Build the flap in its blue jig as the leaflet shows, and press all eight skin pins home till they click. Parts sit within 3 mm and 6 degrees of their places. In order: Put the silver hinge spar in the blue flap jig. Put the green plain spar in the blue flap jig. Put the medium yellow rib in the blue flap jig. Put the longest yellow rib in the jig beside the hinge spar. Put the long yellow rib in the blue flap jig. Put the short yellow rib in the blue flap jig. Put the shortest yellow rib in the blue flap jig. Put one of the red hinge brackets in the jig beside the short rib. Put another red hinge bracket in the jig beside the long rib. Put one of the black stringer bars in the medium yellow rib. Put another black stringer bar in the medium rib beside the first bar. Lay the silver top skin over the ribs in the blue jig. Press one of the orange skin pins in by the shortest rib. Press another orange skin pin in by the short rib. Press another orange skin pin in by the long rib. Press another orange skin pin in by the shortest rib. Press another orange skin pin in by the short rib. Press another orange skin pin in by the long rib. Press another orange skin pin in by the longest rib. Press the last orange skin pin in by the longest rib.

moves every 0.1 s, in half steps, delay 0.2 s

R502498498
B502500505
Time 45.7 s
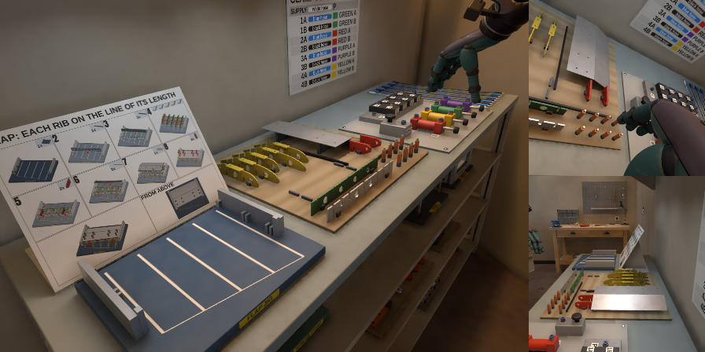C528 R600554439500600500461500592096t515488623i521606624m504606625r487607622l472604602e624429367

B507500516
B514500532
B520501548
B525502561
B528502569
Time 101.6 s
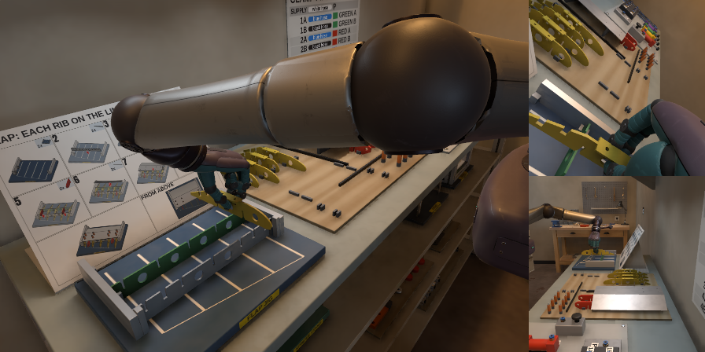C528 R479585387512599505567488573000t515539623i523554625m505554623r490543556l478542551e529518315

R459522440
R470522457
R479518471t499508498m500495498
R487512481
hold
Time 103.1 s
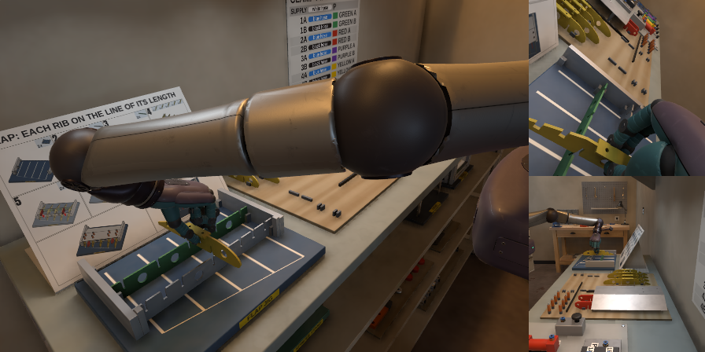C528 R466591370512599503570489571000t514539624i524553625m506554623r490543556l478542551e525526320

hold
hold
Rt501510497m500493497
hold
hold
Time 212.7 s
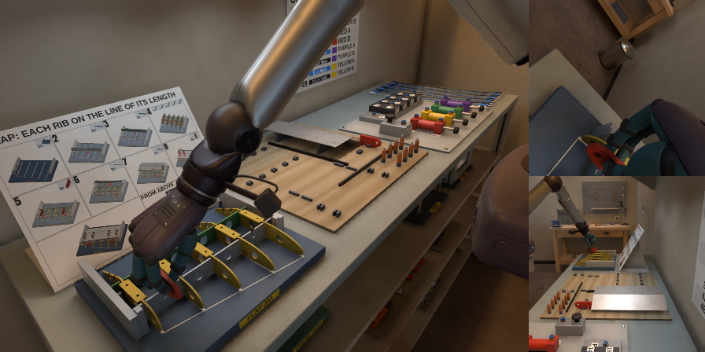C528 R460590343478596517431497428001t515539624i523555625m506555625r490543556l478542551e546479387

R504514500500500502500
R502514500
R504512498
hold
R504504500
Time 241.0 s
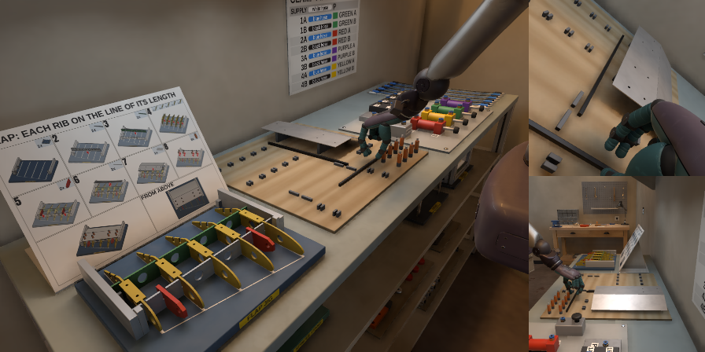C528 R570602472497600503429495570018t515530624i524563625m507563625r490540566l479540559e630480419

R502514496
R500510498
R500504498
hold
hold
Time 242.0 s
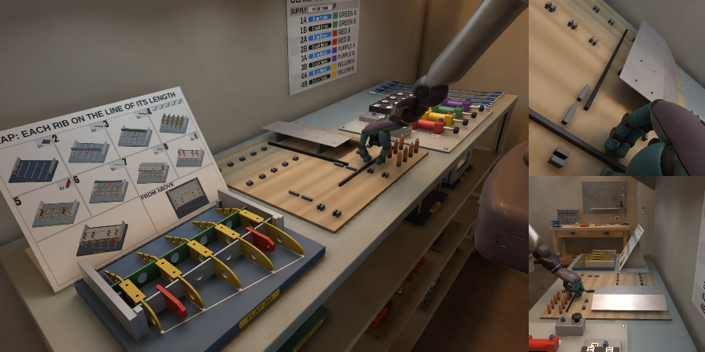C528 R570606471498600503429496571018t515530624i524563625m507563625r490540566l479540559e628481421

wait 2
Rt500501500
R500502498498500496500t500506499i499498500m500498500r500500499
R498498498494500492500t500509498i499497499m500497499r500500497l500500498
R498498500492500490500t501511497i499495499m500496499
R498496500492500490500t501509498i500496499m499496499r500500497l501500497
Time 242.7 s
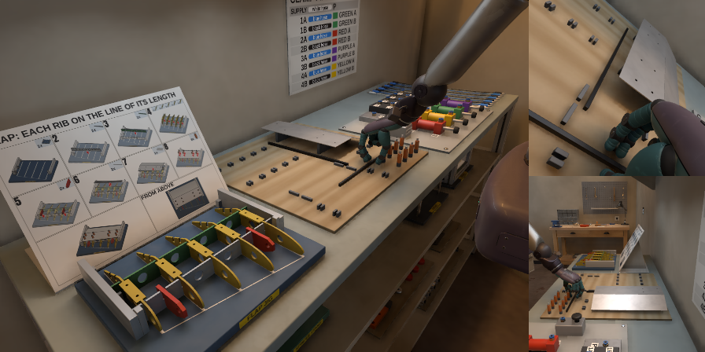C528 R570606471498600502429498571018t515530624i524563625m507563625r490540566l479540559e627481421

R500496500494500492500t500506498i500497499r500500497
Ri500498499m500497499l501501498
R500500498t500504499i500497500r500500497l500500498
Rl500500498
Rr500501497l500500498
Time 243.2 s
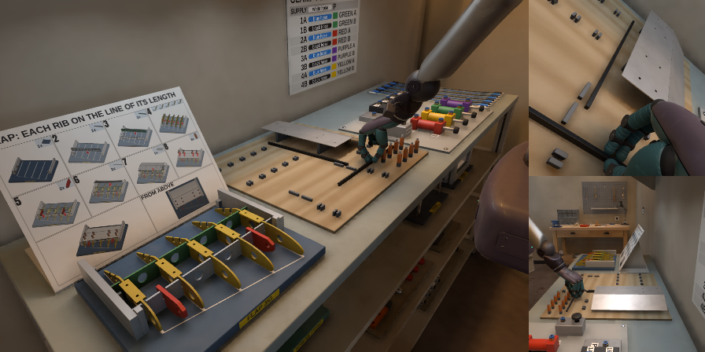C528 R570606472504600497429505571003t516540622i523558624m506559624r490540561l479540555e624480421

Rt500503499l500501498
Rt500501500i499498499m500499500r500501498
Rt500499501i500499500r500501499
Rt500498501i500501500m500500501r500501501l500500501
Rr500501502l500500502
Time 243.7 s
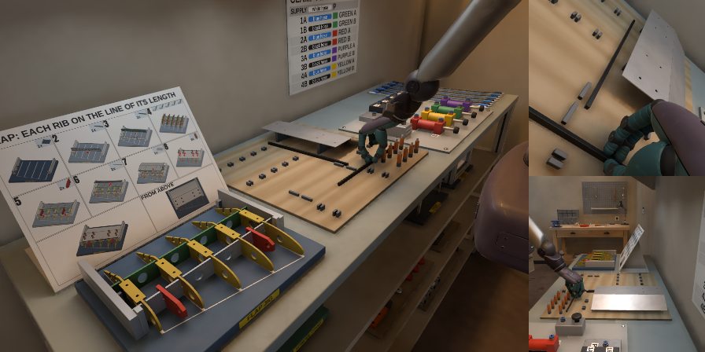C528 R569606472504600496429505571003t516540622i523557625m506558624r490541558l479541552e624480422

Rt500502500i500499500m500499500r500500503l500499503
Rt500505499i500497500m500497499
R500500498t501508497i499496499m500496498r500500499l500500499
Rr500501497
Rt501508497i499495498m499495498l501501498
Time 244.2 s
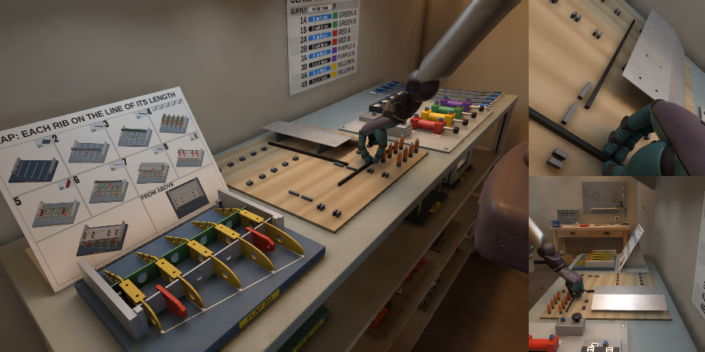C528 R570606472504600496429506571004t516538624i523557625m506558625r490542560l478540555e624480422

Rr499501498l501501498
Rr499501498l500501498
hold
hold
R502496498
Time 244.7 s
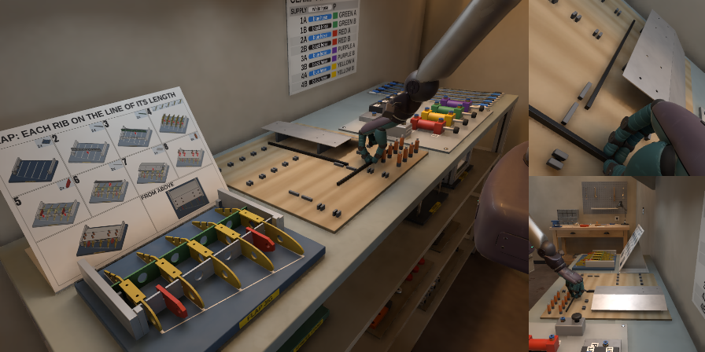C528 R569606472504600497429505571002t516539623i523556625m506557624r490543557l479541552e624480422

R502494498
R502490498
R500486498
hold
hold
hold
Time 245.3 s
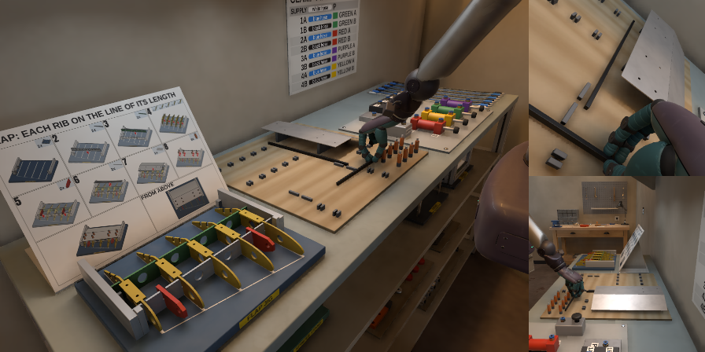C528 R570606472504600496429506571002t516539623i523556625m506556624r490543556l478542551e624480421

R500496498
hold
hold
Rt500507498m500497499
R502498498
R502502496504500504500
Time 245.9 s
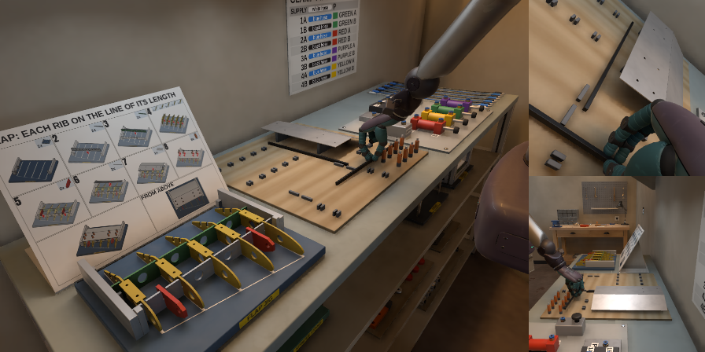C528 R569605472504600496429506571002t516539623i523556625m506556624r490543556l478542551e625479421

R502504496508500508500
R502506494
R502506496504500506500t500506498i500497499m500497499
Rt500502500i500499500m500499500
Rt500499500i500501500m500501500
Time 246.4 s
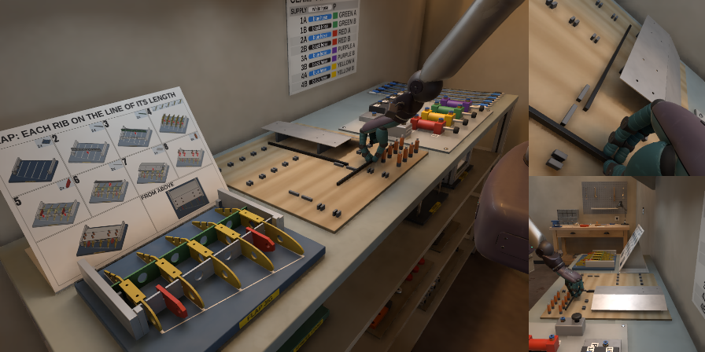C528 R569605471501600500429501571002t515539623i523556625m506557625r490543556l478542551e625480421

Rt500497500i500503500m500503500
Rt500495500i500505500m500505500
Rt500496500i500504500
Rt500497500m500503500r500499502l500499501
Rt500497500i500502500m500502500r500497503l501498503
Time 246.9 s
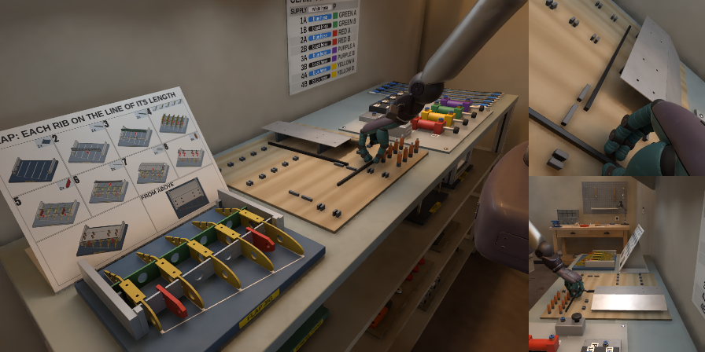C528 R569606471500600500429500571011t515535624i523560625m506561625r490543556l478542551e626480421

Rr500498506l501498506
Rt500497500r500500504l500500504
Rr500500503l500500502
Rt500499501i500501501r500500502l500500502
Rr500500502
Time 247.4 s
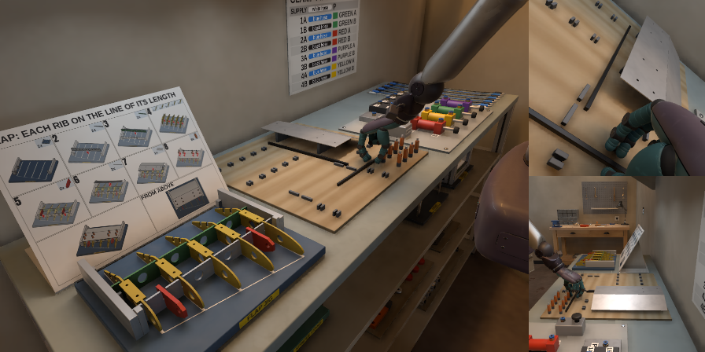C528 R569606471500600500429501571017t515531624i523563625m506563625r490541562l478540556e626480421

Rr500500502
Rr500500502l501500501
hold
R500490496r500500501l500500501
R500480496
R498466494
R496456492500498500500t500499500m500501501
R489450489500494500500
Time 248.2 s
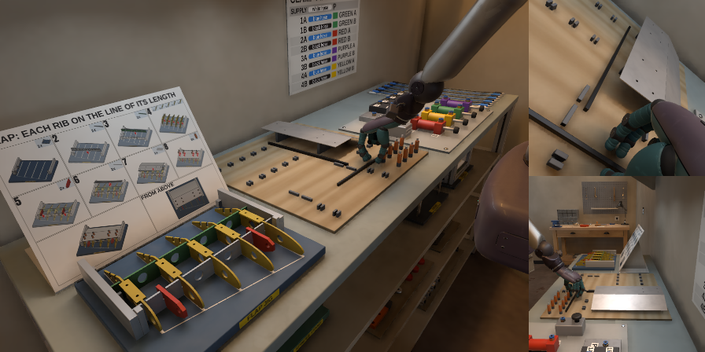C528 R569605471501600500429500571018t515530625i524564626m506563625r490541565l478540559e626480421

R487450487500492500500m500501500
R487458487500492500500
R489468489
hold
R498492494500498502500
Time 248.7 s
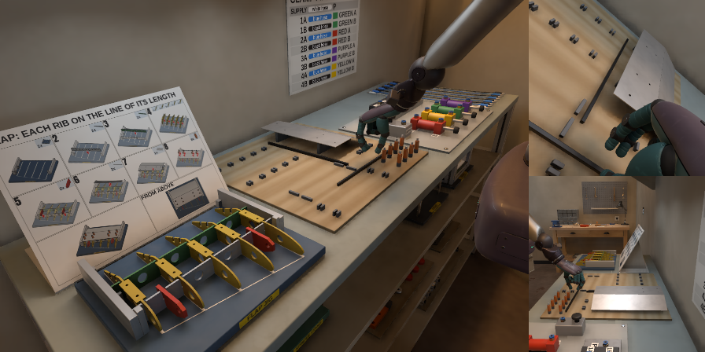C528 R568597470501600500427501568020t515529625i524564626m506565625r490541565l478540559e629475416

hold
R500498498
hold
hold
Ri500501500
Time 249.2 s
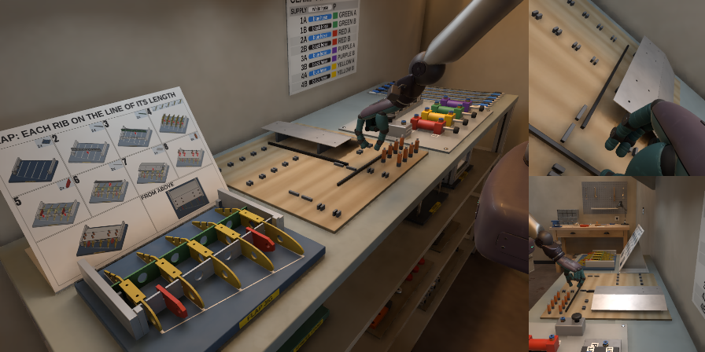C528 R567594469500600500426500567020t515529625i524564626m506565625r490541565l478540559e631475415

Rt500496501i500506501m500496498
Rt500483502i498520502m499485486
Rt500470501i496530501m499479468
Rt501467498i493532497m500487461
Rt500475496i494521495m501495467
Rt500487497m501500483
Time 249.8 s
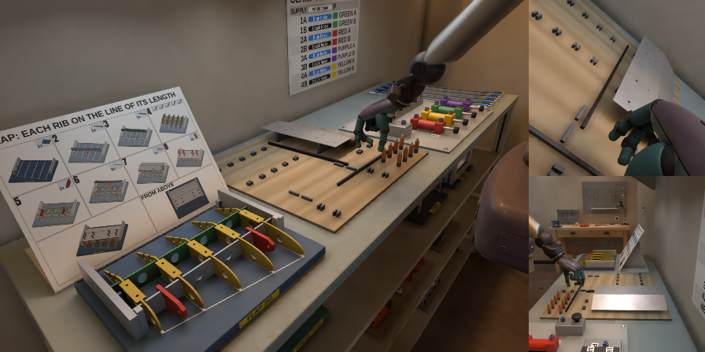C528 R567594469500600500426500567039t514512627i522585628m505548608r490541565l478540559e631475415

Rm500500493
Ri499503499m500500498
Rt500505501i499498500
R502500498i499495502m500500499
R504504498t500507501i500497501
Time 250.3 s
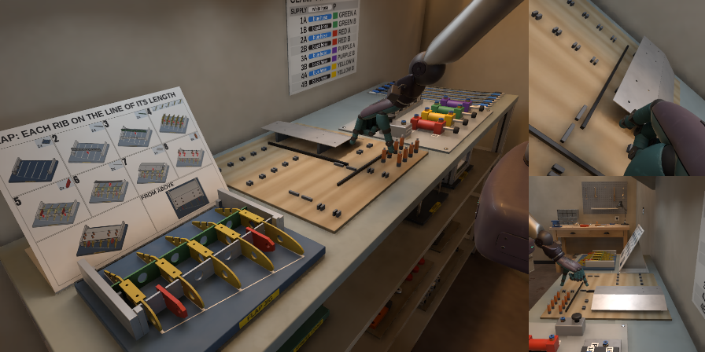C528 R567594469500600500426500567070t515488623i516603625m506544575r490541565l478540559e631475415

R508508500502502498500t500512500i500494500
R510512502502504498500t500512498i500490499
R510514502t500511491i500490495m500500501
R510516502500504500500t501512483i500489487
R508522502t501509486i501488484
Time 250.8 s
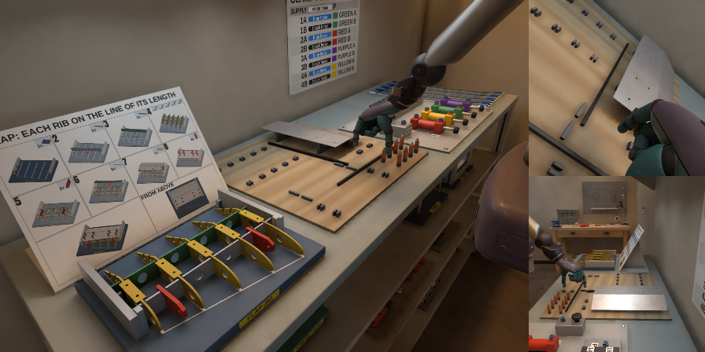C528 R568596469500600500427500568050t515503624i515593626m506544574r490541565l478540559e630475415

R506528502t500511491i501490488
R506532500t501511497i502490495
R504530502t501510499i501491499
R502522500t501509500i501489500
R502516500i501495500
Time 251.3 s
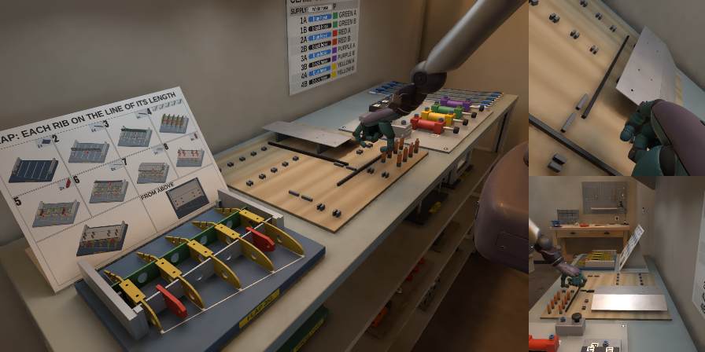C528 R569600470500600500428500569023t516521607i516574608m506544575r490541565l478540559e629477418

Ri500496500
Rt499495499i500498499
R502500498t500497498i501495498m500500498r500500499l501500499
Rt500502500i500499500m501500500r500500501l501499500
Rt501503500m500500501
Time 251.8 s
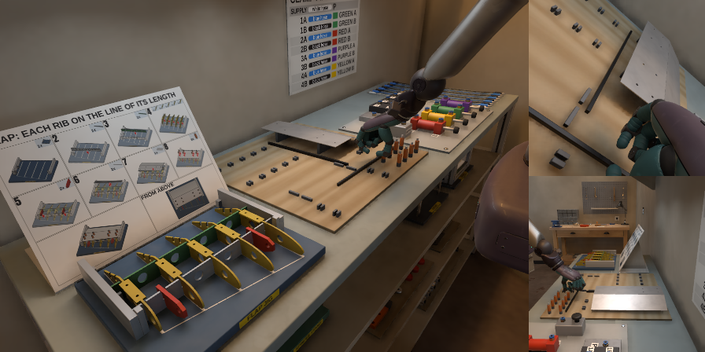C528 R569604470500600500428500569010t517529607i518564608m506544575r490541565l478540559e628479420

Rm500500501l500500501
Ri500497499m500500499r500500499l500501500
R500502496i500499499m500500499r500499500
R498506496t500503499i501497499m500500498r500500498l500500499
R496510496t500501500i500499500m500500501r501500500l500499500
R496514496t500503499i500497499m500500499r500500499l500500499
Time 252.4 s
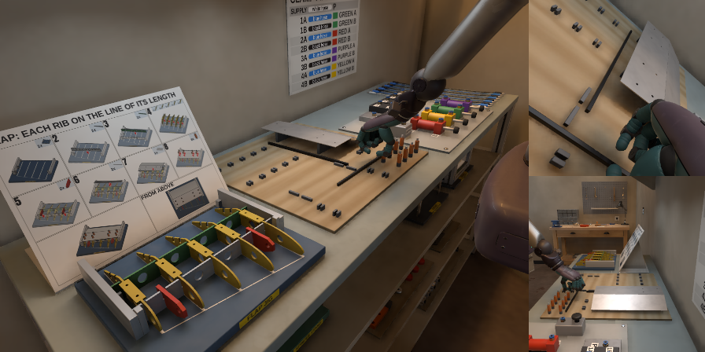C528 R569604470500600500428500569008t518530606i518562607m506543573r490540566l479540559e628479420

R496518498t500500501i500500501m500500501r500500501l500500501
R498520496t500501501i500501501
R498520498
R500518498
R500514498
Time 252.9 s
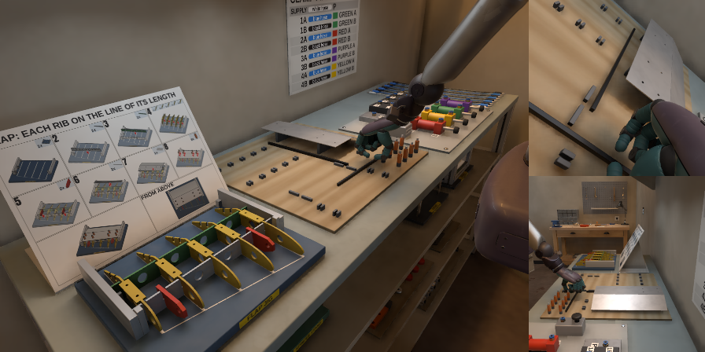C528 R569607470500600500428500569005t518532606i518561608m506543573r490540566l479539560e626481422

R500510498
hold
hold
hold
hold
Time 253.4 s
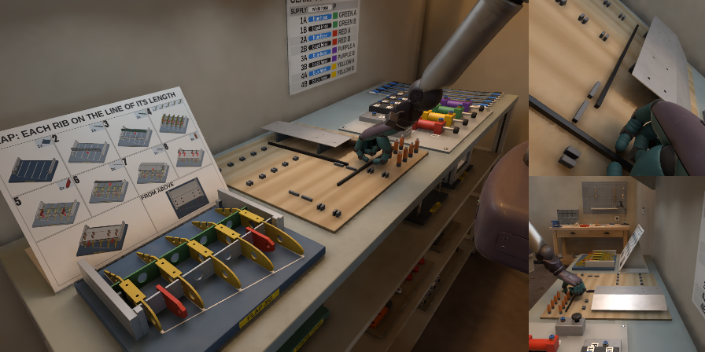C528 R568610470500600500428500569005t518532607i518561608m506543574r490540566l479539560e625483423

R502500498
R502502498
R502504498
R502504500
hold
R502502498
R502502498
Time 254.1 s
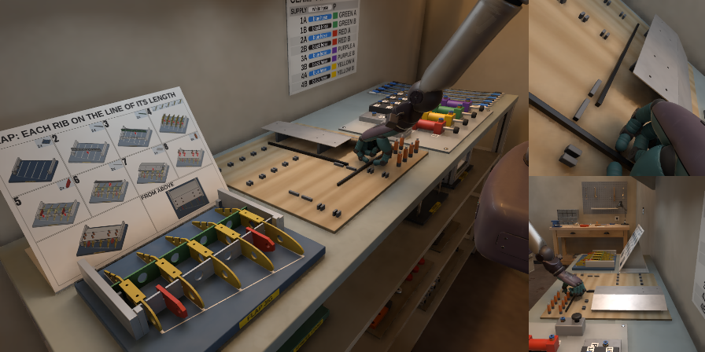C528 R569611470500600500428500569005t518532607i518561608m506543574r490540566l479539560e625483424

hold
R500502498
R500502498
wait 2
Rt500505500i500496501
hold
Ri501495500
